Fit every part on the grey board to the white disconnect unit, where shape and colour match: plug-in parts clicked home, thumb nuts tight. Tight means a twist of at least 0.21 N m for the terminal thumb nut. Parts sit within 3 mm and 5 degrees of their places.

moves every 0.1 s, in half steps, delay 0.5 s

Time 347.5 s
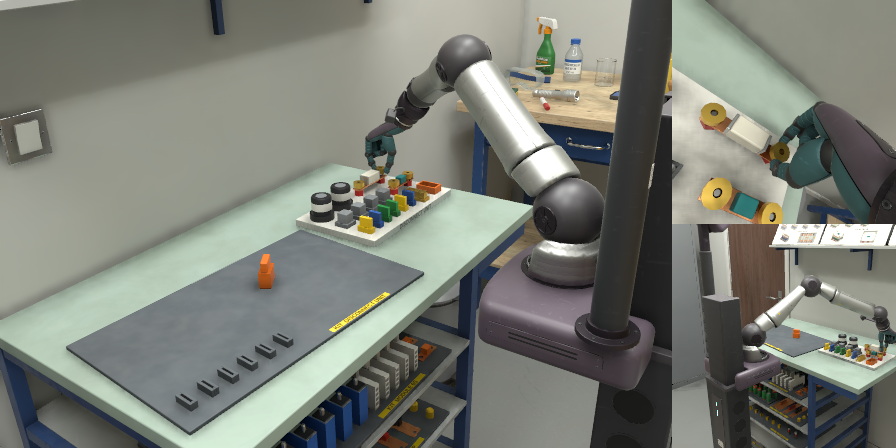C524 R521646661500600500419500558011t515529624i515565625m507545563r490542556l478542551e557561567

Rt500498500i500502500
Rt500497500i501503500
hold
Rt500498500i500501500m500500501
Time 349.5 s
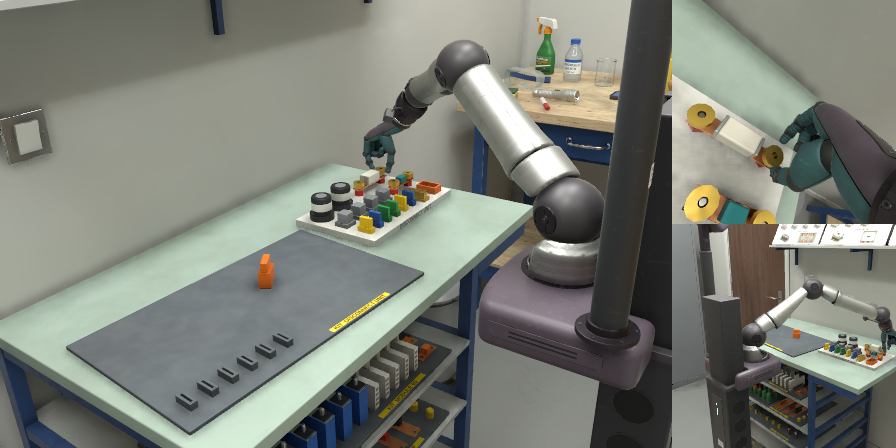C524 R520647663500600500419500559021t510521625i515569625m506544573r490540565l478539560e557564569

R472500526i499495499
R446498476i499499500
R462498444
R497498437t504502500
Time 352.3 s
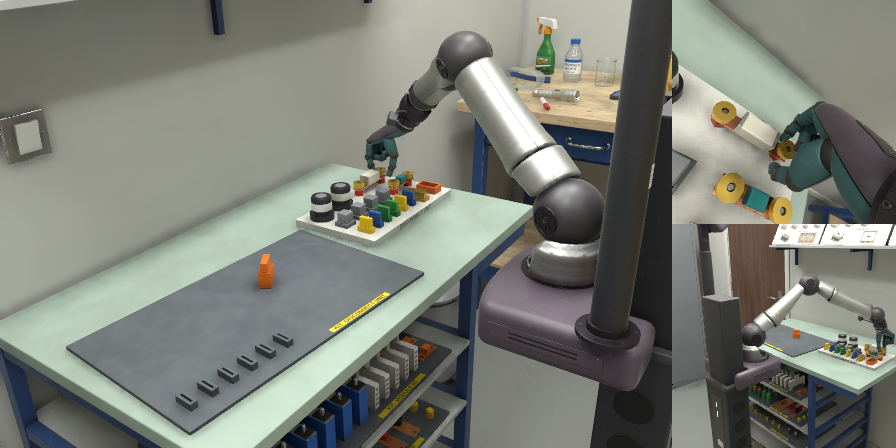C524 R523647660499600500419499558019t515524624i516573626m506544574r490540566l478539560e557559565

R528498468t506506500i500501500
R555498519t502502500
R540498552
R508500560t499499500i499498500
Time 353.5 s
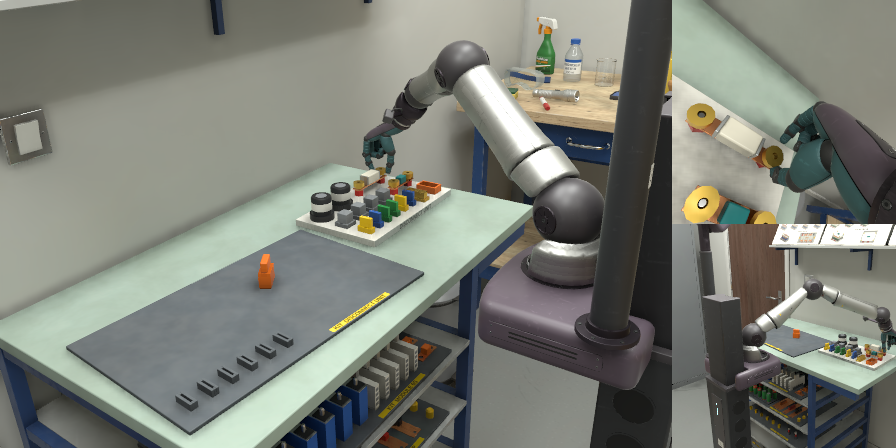C524 R519647663500600500419500559022t510520625i515570625m506544574r490540566l478539560e556564569

R472500526i500495499
R446498476
R451498449i500499500
R467498457
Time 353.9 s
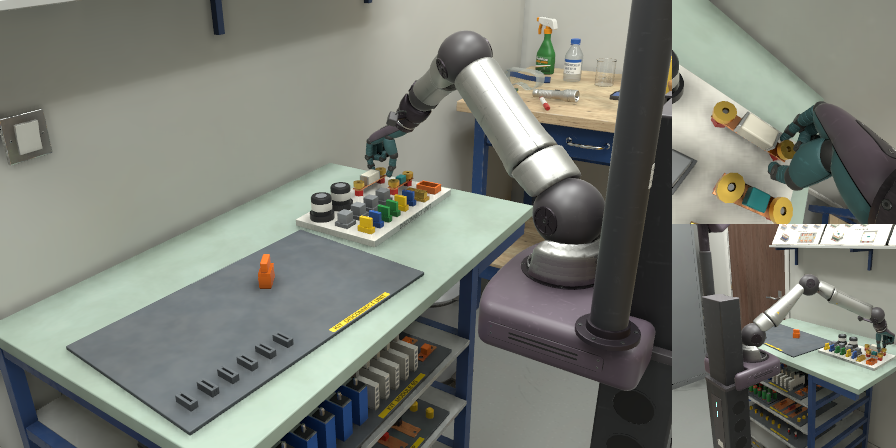C524 R523647660499600500419499558019t516525625i515573626m506544574r490540566l478539560e557559565

Rt507506499
Rt504506499
hold
R499498496
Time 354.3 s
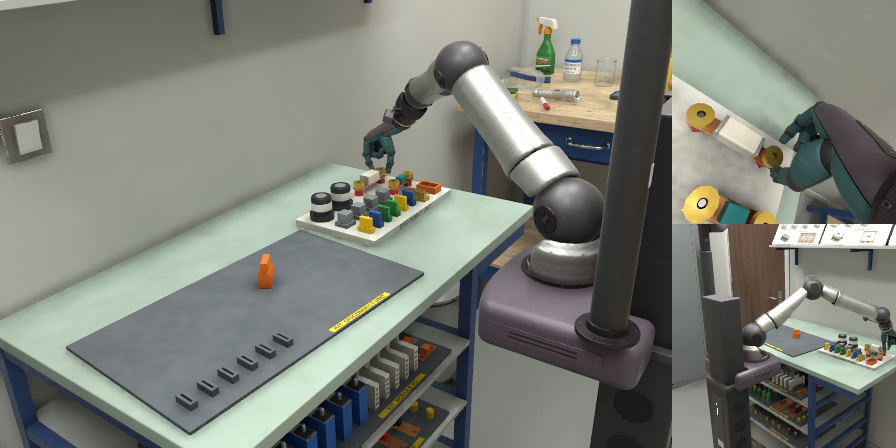C524 R519647663500600500419500559021t509520625i515569625m506544574r490540566l478539560e556564569

R509498488t503504500
R526498475
R545498486t504503500
R557498522
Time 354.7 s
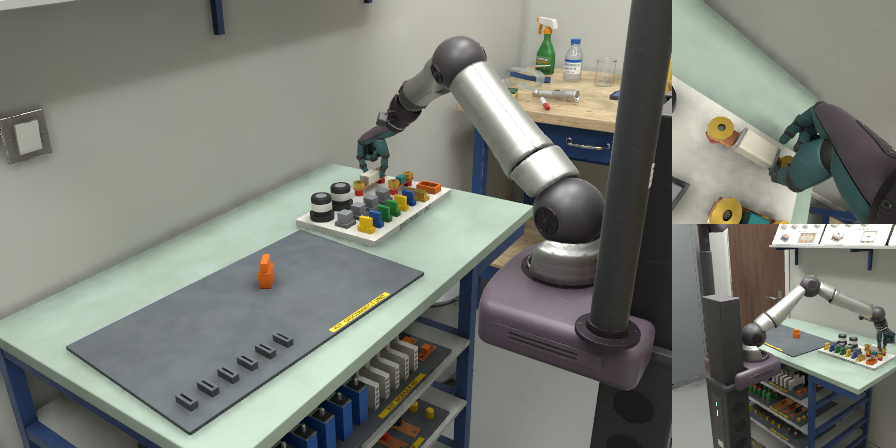C524 R516647660500600500419500559019t514523624i515569626m506544574r490540566l478539560e554562566

R542498551t500499500
R508500560t498498500e496550538
R474500525
R446498476
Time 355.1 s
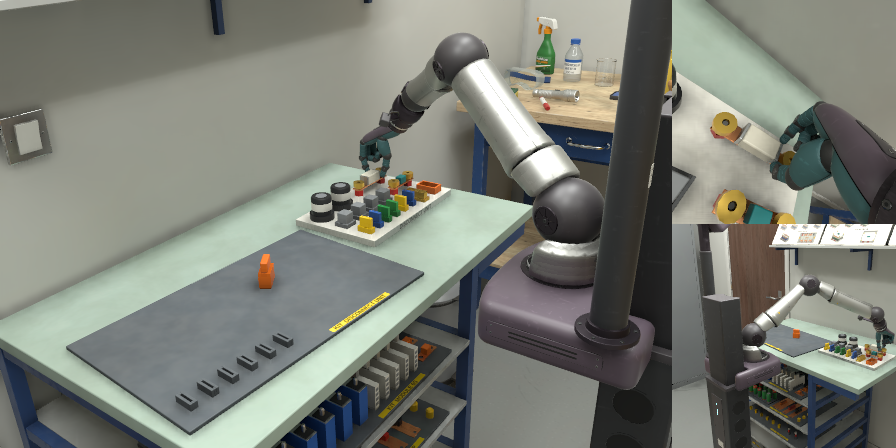C524 R519647658500600500419500558015t515526624i515569626m506544574r490540566l478539560e555560565

R461498442t499499500
R496498435t504502500
R530498470t506506500
R556498520t502502500
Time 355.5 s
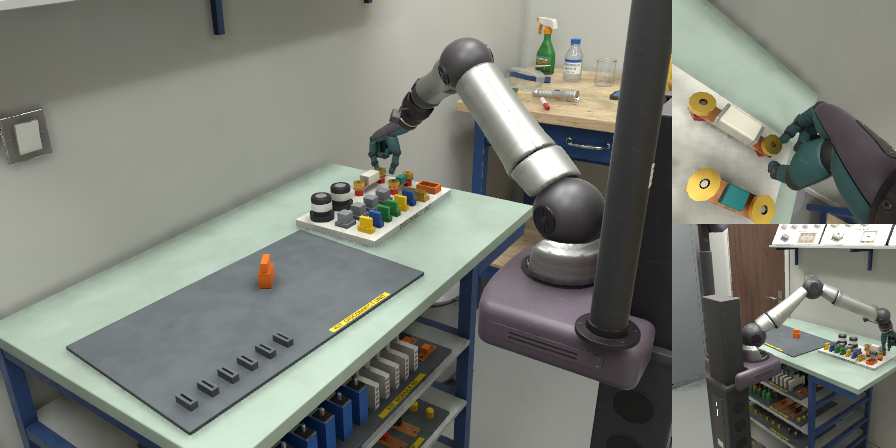C524 R523647665500600500419500559016t516525624i515570626m506544574r490540566l478539560e558563569

R541498554t500501500
R508500560t499500500
R474500525
R448498475e468500482
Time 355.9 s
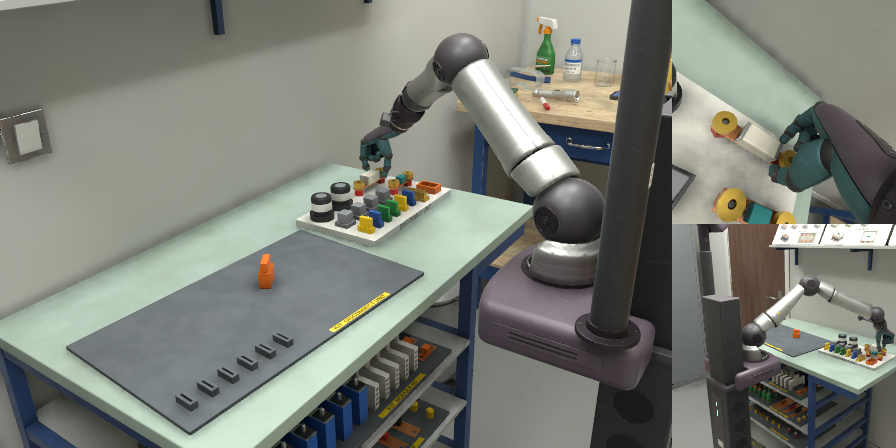C524 R519647657500600500419500559018t515523624i515569626m506544574r490540566l478539560e555560565

R462498444
R494498436
R530498470t506505500
R554498521t502502500
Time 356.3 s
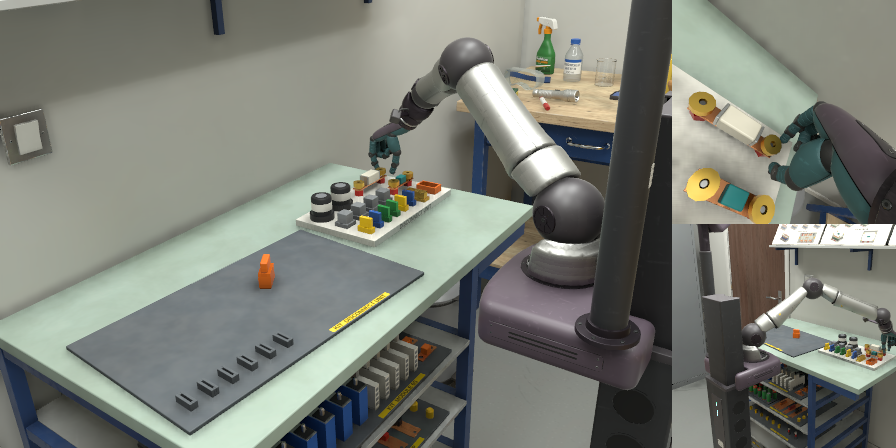C524 R523647665500600500419500559017t515525625i515570626m506544574r490540566l478539560e558563569

R540498552
R508500560i499498499
R474500525
R448500475
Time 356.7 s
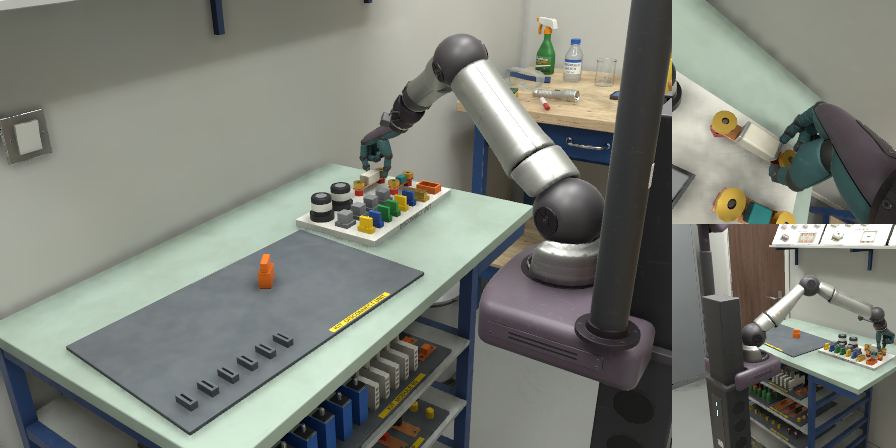C524 R519647658500600500419500559018t514523625i515569626m506544574r490540566l478539560e555560565

R462498444
R494498436e492458460
R528498471e507474482
R556498520e519506515
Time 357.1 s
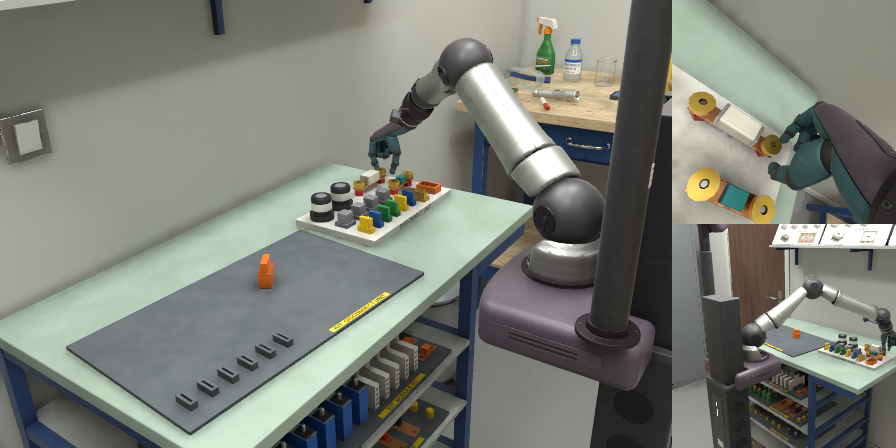C524 R523647665500600500419500559017t516524625i515570625m506544574r490540566l478539560e558563569

R540498552
R508500560i500498500
R472500526i500495500
R448498475i500498500
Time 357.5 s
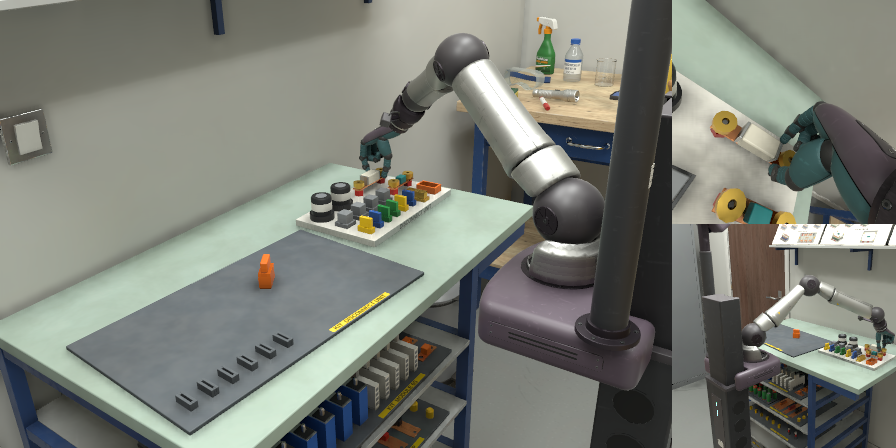C524 R519647658500600500419500559018t515524625i515569625m506544574r490540566l478539560e555560565

R461498442i500499500
R496498435
R528498468t505506499
R556498520t501502499
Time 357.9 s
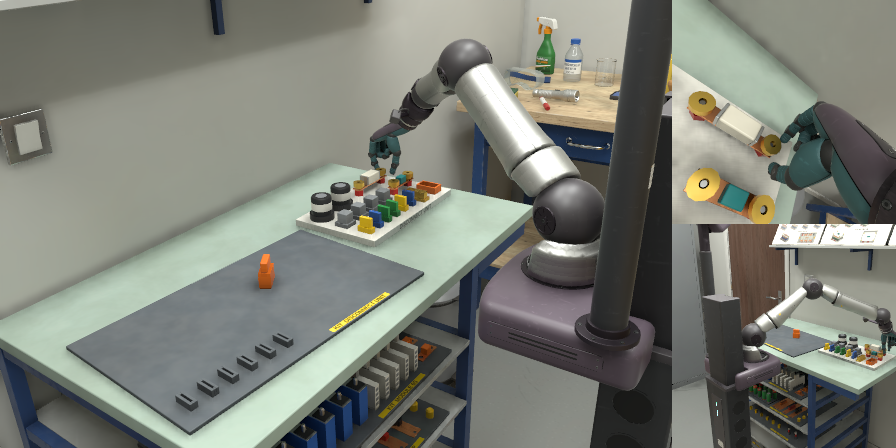C524 R523647665500600500419500559018t515524625i515570625m506544574r490540566l478539560e558563569

R540498552
R508500560
R474500525e479534516
R446498476
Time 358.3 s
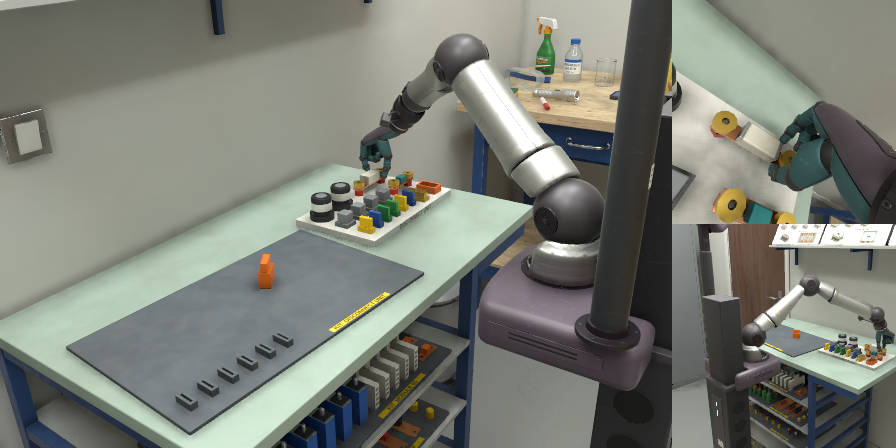C524 R519647658500600500419500559018t515524625i515569626m506544574r490540566l478539560e555560565

R460498445
R495498438
R530498470t506506500
R555498519t502502500
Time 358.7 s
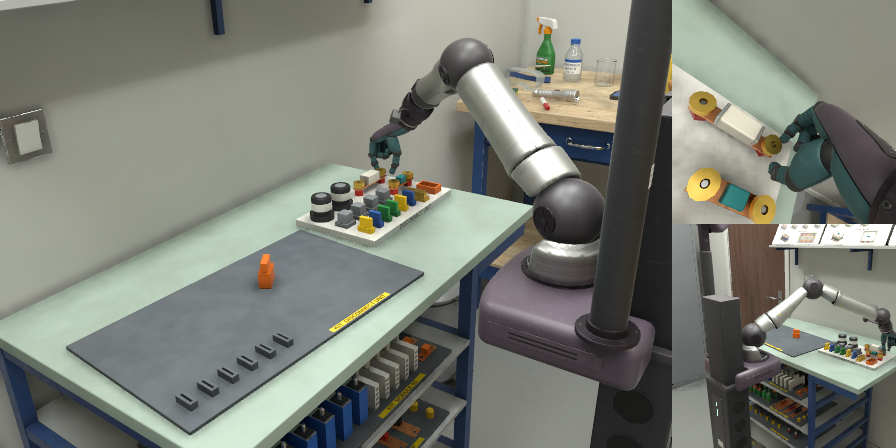C524 R523647665500600500419500559017t515525624i515570626m506544574r490540566l478539560e558563569

R542498551
R508500560t499500500
R474500525
R446500476
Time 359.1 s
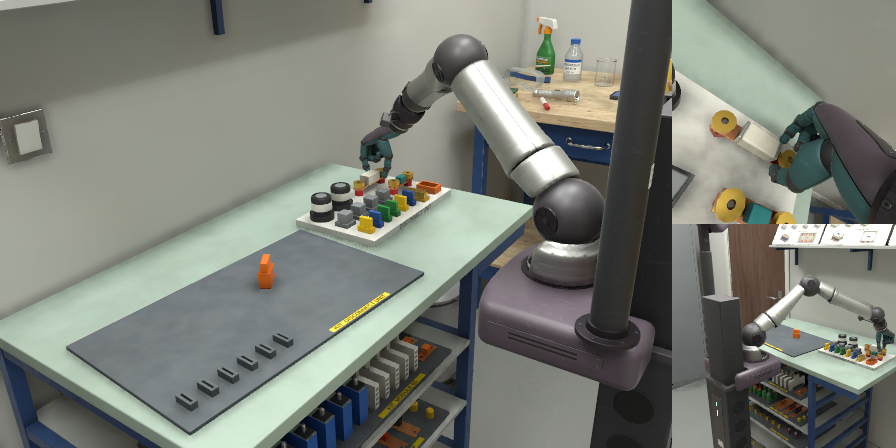C524 R519647658500600500419500559018t515523624i515569626m506544574r490540566l478539560e555561565

R462498444e474470462
R494498436
R528496468t506506500
R556498520t502502500
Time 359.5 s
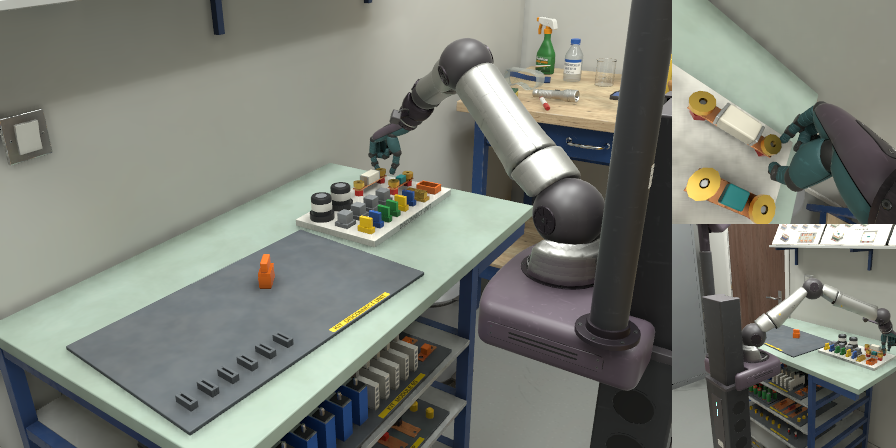C524 R523647665500600500419500559017t515525624i515570626m506544574r490540566l478539560e558563569

R540500552
R508500560
R472500526
R448498475
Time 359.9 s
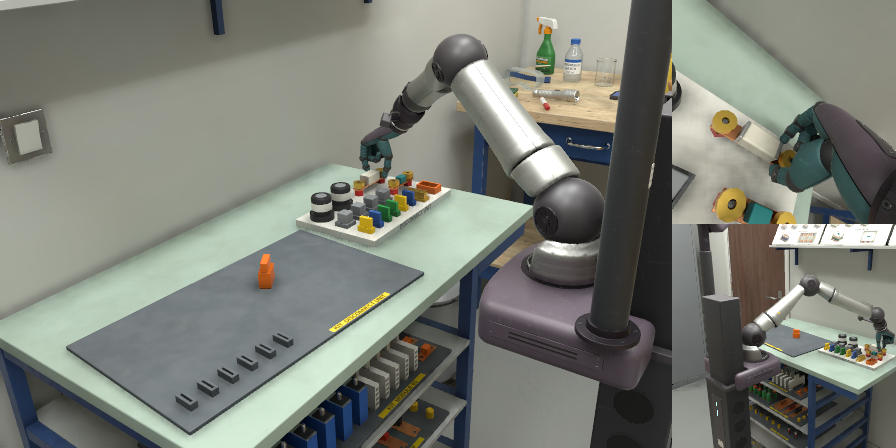C524 R519648658500600500419500559018t514523624i515569626m506544574r490540566l478539560e555561565

R452498451
R467498457t503502500
Rt506506500
Rt503505500
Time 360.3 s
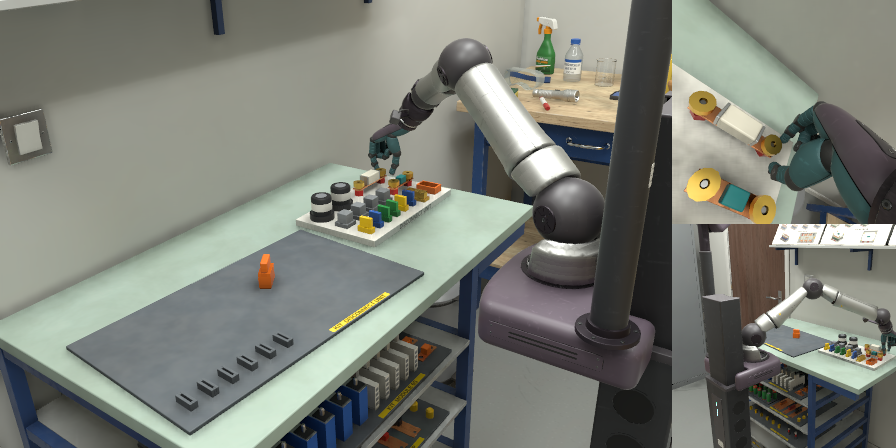C524 R523648665500600500419500559017t516525624i515570626m506544574r490540566l478539560e558563569

hold
Rt503504500
R509498488t503504499
R526498475
